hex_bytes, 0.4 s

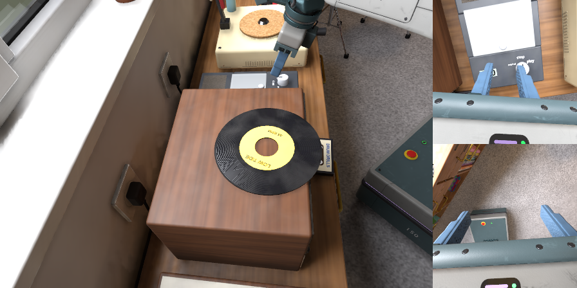R 541 234 1255, 0 100 0, 79 0 61, 110. L 86 452 554, -28 96 7, 37 3 93, 36. Camera 598, -11 80 59, 99 14 0

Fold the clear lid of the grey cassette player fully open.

80080080080080080000086B7ED91B88390D61BAC3
